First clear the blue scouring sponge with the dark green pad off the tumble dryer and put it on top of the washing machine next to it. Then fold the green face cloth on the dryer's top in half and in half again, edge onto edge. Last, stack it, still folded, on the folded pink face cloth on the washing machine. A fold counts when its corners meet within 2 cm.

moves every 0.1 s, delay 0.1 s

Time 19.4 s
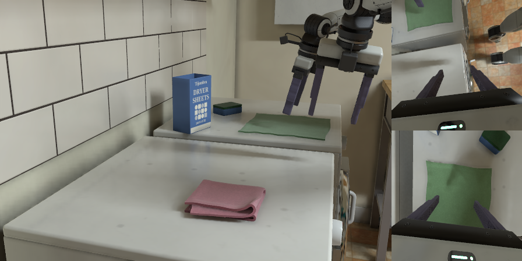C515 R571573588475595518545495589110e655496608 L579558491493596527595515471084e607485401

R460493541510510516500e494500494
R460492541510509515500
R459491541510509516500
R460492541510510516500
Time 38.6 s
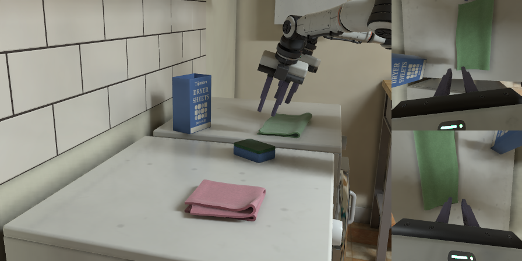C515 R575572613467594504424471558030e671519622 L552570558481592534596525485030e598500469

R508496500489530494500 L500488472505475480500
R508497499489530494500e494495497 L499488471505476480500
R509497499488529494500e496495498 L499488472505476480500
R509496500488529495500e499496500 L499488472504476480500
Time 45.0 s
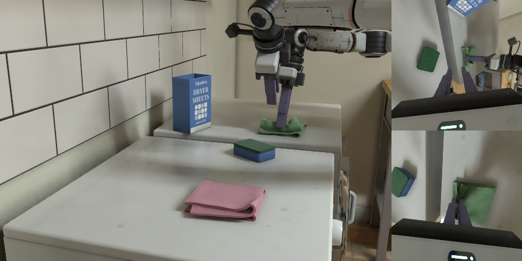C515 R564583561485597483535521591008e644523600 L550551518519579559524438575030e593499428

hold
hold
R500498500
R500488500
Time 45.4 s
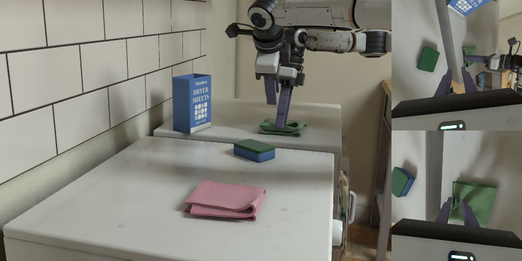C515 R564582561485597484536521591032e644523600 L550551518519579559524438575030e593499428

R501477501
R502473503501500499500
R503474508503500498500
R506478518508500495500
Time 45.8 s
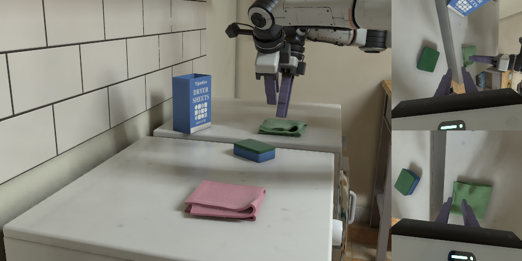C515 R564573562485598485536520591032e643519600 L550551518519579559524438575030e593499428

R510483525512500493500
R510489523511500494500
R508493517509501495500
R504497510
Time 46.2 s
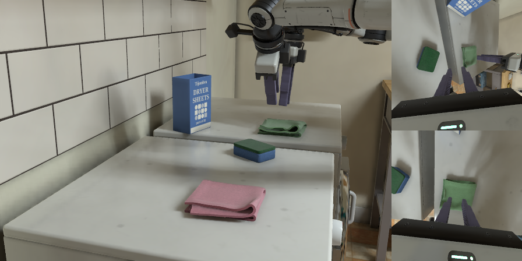C515 R568567571494600499537503593032e642512598 L550551518519579559524438575030e593499428

hold
hold
R500500500
R500503500500500500512
R499516500
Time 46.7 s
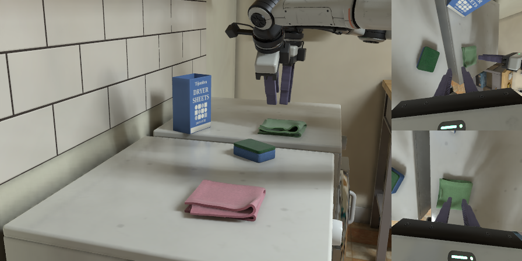C515 R569566572495600502537500593032e641511597 L550551518519579559524438575030e593499428

R499531500
R499537500
R499534500
R500526500
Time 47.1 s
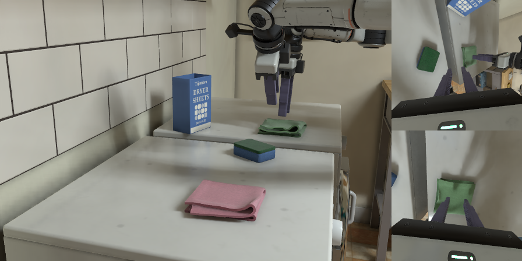C515 R568579572496600502537500593044e642518597 L549551518519579559524438575030e593499428

R500517500
R500508500
hold
hold
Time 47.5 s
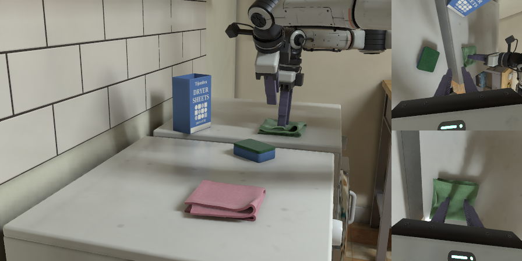C515 R568585572495600502538500593044e642520597 L550551518519579559524438575030e593499428

R496502488500499500500 L499500500500500500536
R491502475500497500500
R488502469500496500500
R488501470500497500500
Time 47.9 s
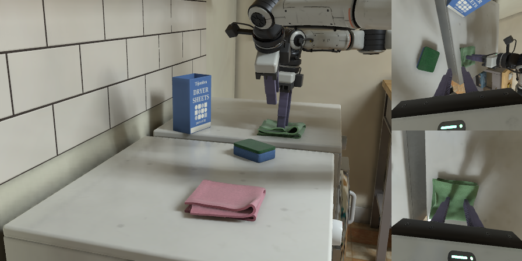C515 R566585568495600502536500593044e639520594 L549551518519579559524438575030e593499429

R489500471500497500500
R491497474500497500500
R494486484
R498475496 L501503502
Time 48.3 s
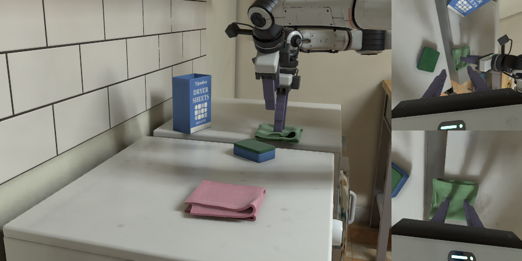C515 R562584555496600502531500595044e633518583 L549551518519579559524438575066e593499429

R504471512 L503515512
R510474525 L505528522
R513480536 L505535527
R515485541 L505534526
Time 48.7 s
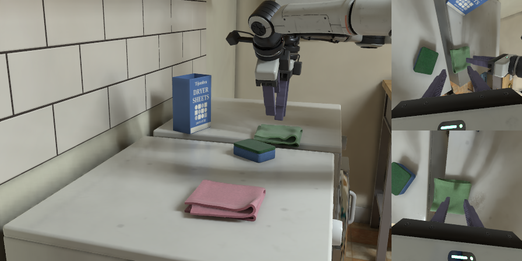C515 R563573560495600502531500595044e636514587 L551557523519579559524438575066e592502431

R517487543 L504526520
R517488544 L503518514
R517488544 L501509507
R516488542
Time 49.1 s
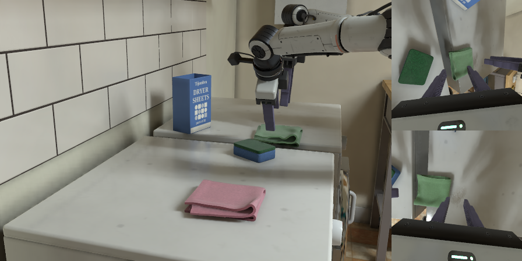C515 R571567581495600502531500595044e647511604 L553570532519579559524438575066e591508438

R513490534
R509493523 L500500499
R504497511
R501500504 L500500500
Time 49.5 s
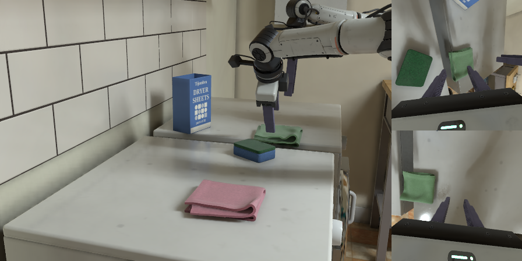C515 R576563593495600501531500595044e651510609 L553570532519579559524438575066e591508438

hold
hold
L503512509500500500503
L506525518
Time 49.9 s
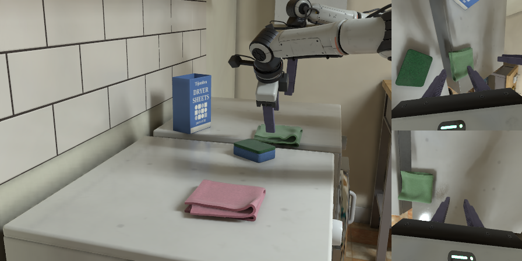C515 R577563594495600502531500595044e652510609 L553570533519579559524438575066e591508438

R500500500 L507530521e500511518
L506526520e501510517
L506522517
L505519514
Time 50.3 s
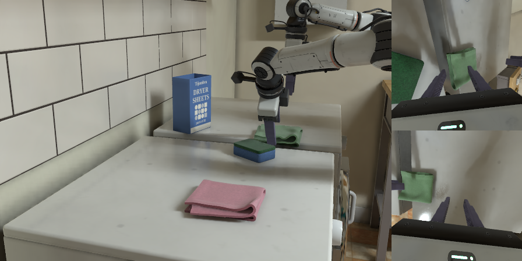C515 R577563594495600502531500595044e652510609 L556583542519579559524438575069e591515447

L503514510
L502509507
hold
L500501501
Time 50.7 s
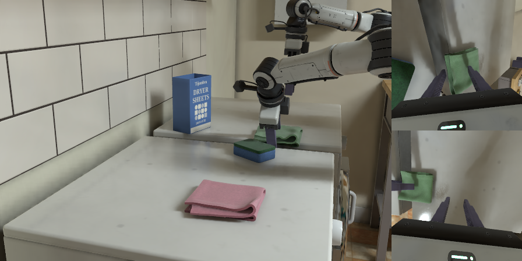C515 R577563594495600502531500595044e652510609 L557588546519579559524438575069e591517450

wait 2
L500500500500500500460
L500500500500500500460
L500500500500500500460
hold
L500500500500500500460
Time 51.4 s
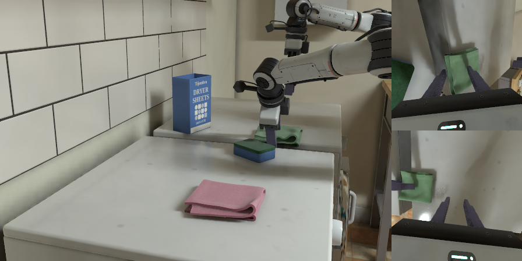C515 R577563594495600502531500595044e652510609 L557588546519579559524438575044e591517450

L500500500500500500490
L500500499500500500490
L500501499500500500490
L500501500499500500490
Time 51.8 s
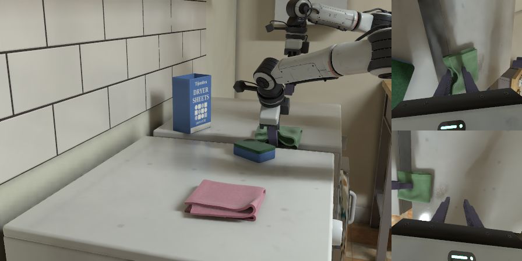C515 R577563594495600502531500595044e652510609 L557587545519579559524438575034e591517450

L500500501499500500490
L500500500500500500490
L500500500500500500490
hold
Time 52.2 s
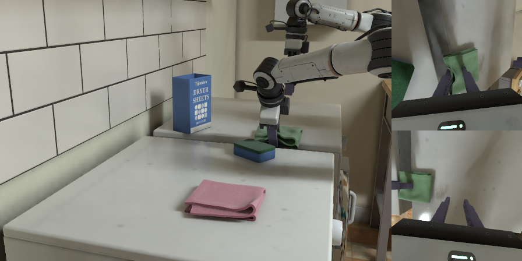C515 R577563594495600502531500595044e652510609 L557588546519579559524438575032e591517450

L500500500500500500490
L500501499500500500490
L500501499500500500490
L500502500500500500491
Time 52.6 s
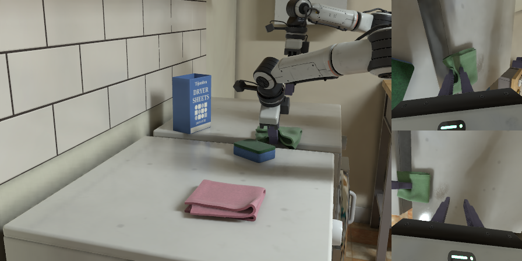C515 R577563594495600502531500595044e652510609 L557587546519579559524438575016e591517450

L500502500500500500492
L500502500499500500493
L500502500499500500493
L499493499500499500493
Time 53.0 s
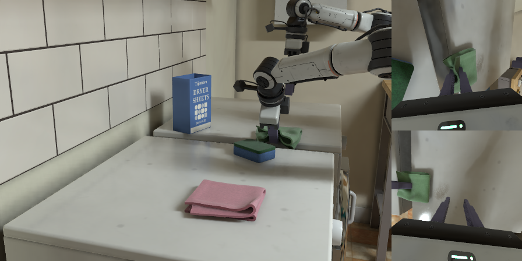C515 R577563594495600502531500595044e652510609 L557587546519579559524438575014e591517450

L499478498500497500500
L499465497500496500500
L499460497500495500500
L497459495501493500500
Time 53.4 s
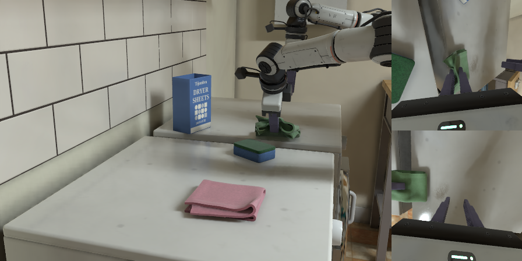C515 R577563594495600502531500595044e652510609 L557576545516579559521438576013e591511447

L494456492501488500500
L491453488502485500500
L489453484502484501500
L485460479501483501500
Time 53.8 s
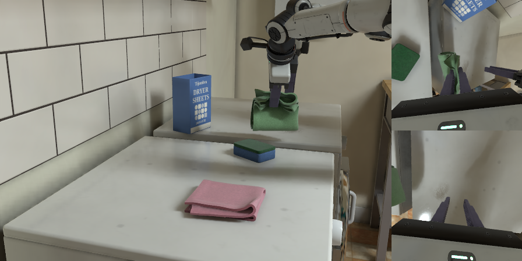C515 R577563594495600502531500595044e652510609 L553557541503578563507437577012e592498438

L481470474501483500500e512473476
L477481469502482500500
L474491465502482500500
L471497461501481500500
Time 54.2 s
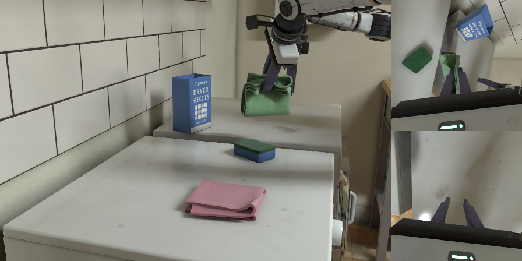C515 R577563594495600502531500595044e652510609 L545545529486576563487435575012e597487426

L468499458501481501500
L468500455501481501500
L468501454501481500500e508498479
L468500455501480500500e506504479
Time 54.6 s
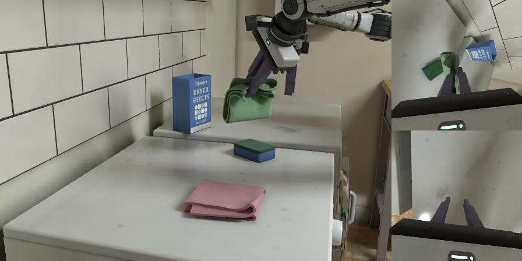C515 R577563594495600502531500595044e652510609 L531545510468575558467434567012e601483416

L467500455501480501500e505509479
L468501454501481501500e505510481
L468500453502481501500e504510483
L470501456502480501500e503509487
